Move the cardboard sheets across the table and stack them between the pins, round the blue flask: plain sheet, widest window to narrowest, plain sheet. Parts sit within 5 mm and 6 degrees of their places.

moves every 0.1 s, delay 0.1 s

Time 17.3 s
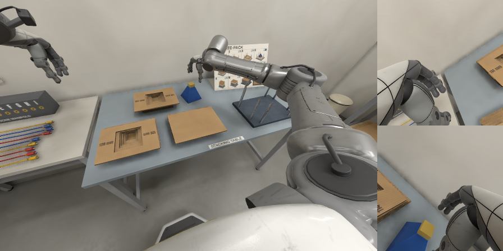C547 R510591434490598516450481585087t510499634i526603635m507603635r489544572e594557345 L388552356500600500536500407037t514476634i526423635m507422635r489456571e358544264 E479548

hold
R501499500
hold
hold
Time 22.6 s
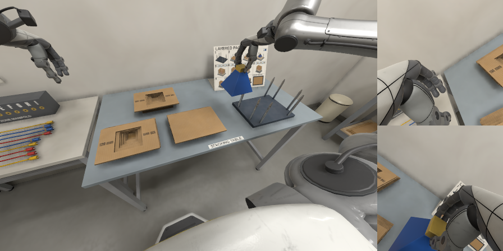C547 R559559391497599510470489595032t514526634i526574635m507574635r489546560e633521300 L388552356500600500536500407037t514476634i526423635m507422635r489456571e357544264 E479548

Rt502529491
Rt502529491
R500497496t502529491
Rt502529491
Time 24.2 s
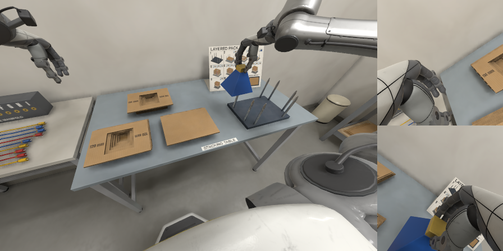C547 R559559390497599510470489595032t514526634i526574635m507574635r489546560e634521299 L388552356500600500536500407037t514476634i526423635m507422635r489456571e358544264 E479548

Rt502529491 B494447500
Rt502529491 B494442499
Rt502529491 B493438499
Rt502529491 B492434499
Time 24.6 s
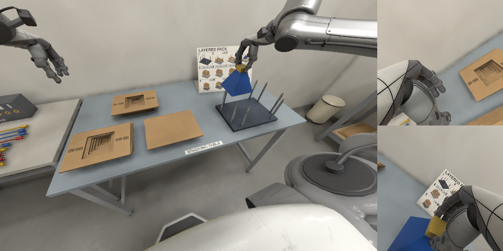C547 R559559390497599510470489595032t514526634i526574635m507574635r489546560e634521300 L388552356500600500536500407037t514476634i526423635m507422635r489456571e358544264 E479548

Rt502529491 B492431499
Rt502529491 B492430499
Rt503529491 B492429499
Rt503529491 B492429499
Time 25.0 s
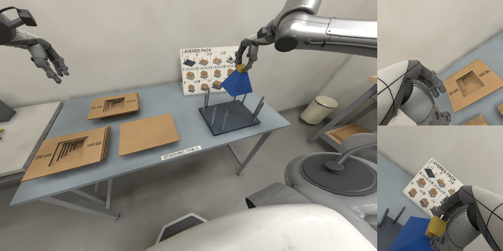C547 R559559390497599510470489595032t514526634i526574635m507574635r489546560e633521299 L388552356500600500536500407037t514476634i526423635m507422635r489456571e357544264 E479548

Rt503529491 B493430499
Rt503529491 B493432499
Rt503529491 B493434499
Rt503529491 B492437499
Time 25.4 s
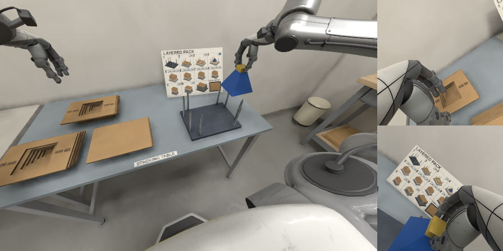C547 R559560390497599510470489595032t514526634i526574635m507574635r489546560e633521299 L388552356500600500536500407037t514476634i526423635m507422635r489456571e357544264 E479548

Rt503529491 B493441500
Rt503529491 B494446500
Rt503529491 B495451499
Rt503529491 B495457499
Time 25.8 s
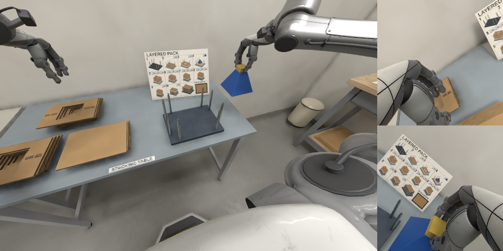C547 R558559390497599510470489595032t514526634i526574635m507574635r489546560e632521299 L388552356500600500536500407037t514476634i526423635m507422635r489456571e356544264 E479548

Rt503529491 B496464500
Rt503529491 B497471500
Rt503529491 B497478499
Rt503529491 B498486500
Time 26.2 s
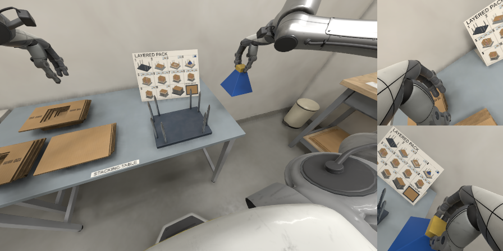C547 R558560390497599510470489595032t514526634i526574635m507574635r489546560e632521299 L388552356500600500536500407037t514476634i526423635m507422635r489456571e356544263 E479548

Rt503529491 B499494500
Rt503529491
Rt503529491
Rt503529491
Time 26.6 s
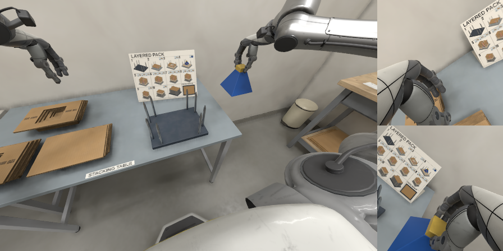C547 R558559390497599510470489595032t514526634i526574635m507574635r489546560e633521299 L388552356500600500536500407037t514476634i526423635m507422635r489456571e357544264 E479548

Rt503529491
Rt503529491
Rt503529491m499487496
Rt503529491
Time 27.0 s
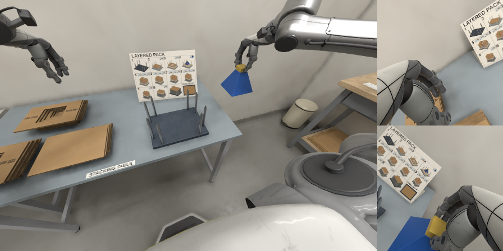C547 R559559390497599510470489595032t514526634i526574635m507574635r489546560e633521299 L388552356500600500536500407037t514476634i526423635m507422635r489456571e357544264 E479548

Rt503529491
Rt503529491
Rt503529491
Rt503529491 E506499
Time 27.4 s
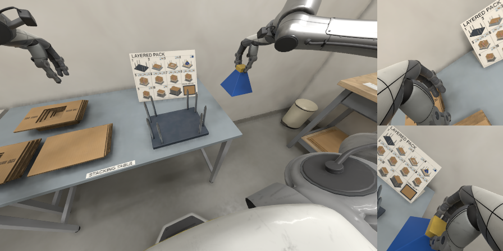C547 R559559390497599510470489595032t514526634i526574635m507574636r489546560e633521299 L388552356500600500536500407037t514476634i526423635m507422635r489456571e357544264 E479548

Rt503529491 E527495
Rt503529491 E559490
Rt503529491 E590484
Rt503529491 E609481
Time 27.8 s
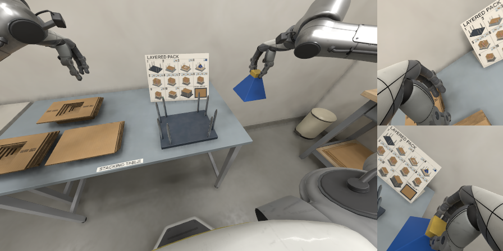C546 R580560380499599510483489598032t514526634i526574635m507574636r489546560e641522280 L407553370500600500523500403037t514476634i526423635m507422635r489456571e363544283 E487546

Rt503529491i498485496 E608481
Rt503529491 E587485
Rt503529491 E553491
Rt503529491
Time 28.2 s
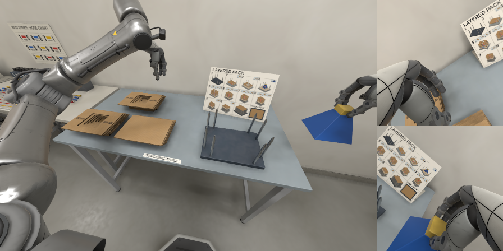C542 R635561332503599510526489596032t514526634i526574635m507574636r489546560e649523216 L473554395500600500480500402037t514476634i526423635m507422635r489456571e398546334 E511542

Rt503529491
Rt503529491
Rt503529491
Rt503529491
Rt503529491
Rt503529491
Rt503529491 L498498501502500499500
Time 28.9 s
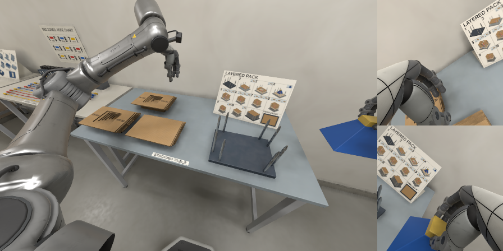C541 R641562325504599510531489595032t514526634i526574635m507574636r489546560e648523208 L482554396500600500475500403037t514476634i526423635m507422635r489456571e403546339 E514541

Rt503529491 L498494504505500498500
Rt503529491 L498490508508501497500e496500498
Rt503529491 L498485512512501496500e492498496
Rt503529491 L498479515517502495500e489496494
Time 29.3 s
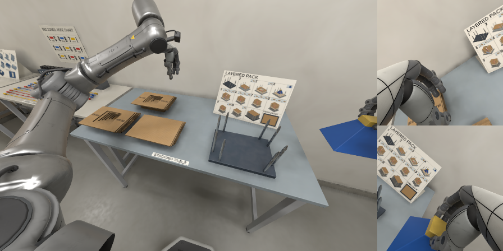C541 R641562325504599510531489595032t514526634i526574635m507574636r489546560e648523207 L482551399503600508474509404038t514476634i526423635m507422635r489456571e402546338 E514541

Rt503529491 L497472516521504495500e488496493
Rt503529491 L498467515525506495500e485496491
Rt503529491 L498461513528507495500e482496489
Rt503529491 L500456506531510497500e479497487
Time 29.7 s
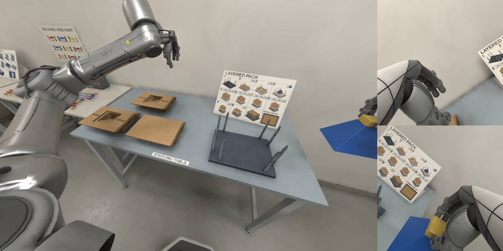C541 R641561325504599510531489595032t514526634i526574635m507574636r489546560e648523207 L482539408511592539470540413038t514476634i526422635m507422635r489456571e397544335 E514541

Rt503529491 L503453497534514500500e478496485
Rt503529491 L507453486536517503500e477495483
Rt502529491 L511457474537520506500e476495481
Rt502529491 L515465461536524510500e476497480
